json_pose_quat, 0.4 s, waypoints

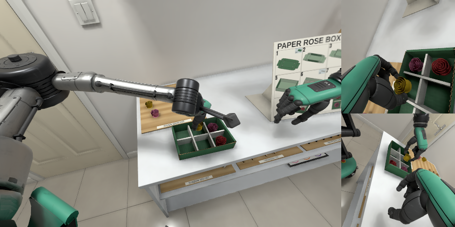R 573 -176 876, -5 13 -99, -31 94 14, 25, tips 14 19 125, 15 75 125, 7 43 74, -10 40 66, -22 40 59. L 509 90 847, 6 13 -99, -98 21 -4, 22, tips 14 -21 125, 15 -71 125, 7 -45 63, -10 -43 56, -22 -42 51. Base. Head 23 29. Camera 193 35 1192, 65 34 -67, 38 -92 -10
{"right": {"position": [0.573, -0.176, 0.876], "rotation": [0.013, 0.156, -0.985, -0.069], "gripper": 0.025, "thumb": [0.014, 0.019, 0.125], "index": [0.015, 0.075, 0.125], "middle": [0.007, 0.043, 0.074], "ring": [-0.010, 0.040, 0.066], "little": [-0.022, 0.040, 0.059]}, "left": {"position": [0.509, 0.090, 0.847], "rotation": [0.066, -0.626, 0.777, 0.030], "gripper": 0.022, "thumb": [0.014, -0.021, 0.125], "index": [0.015, -0.071, 0.125], "middle": [0.007, -0.045, 0.063], "ring": [-0.010, -0.043, 0.056], "little": [-0.022, -0.042, 0.051]}, "base": [0.000, 0.000, 0.000], "head": [0.403, 0.510]}

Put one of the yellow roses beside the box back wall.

{"right": {"thumb": [0.015, 0.019, 0.125], "middle": [0.006, 0.043, 0.074], "ring": [-0.010, 0.041, 0.066]}, "left": {"position": [0.508, 0.091, 0.821], "gripper": 0.006, "thumb": [0.015, -0.034, 0.122], "index": [0.016, -0.058, 0.123]}}
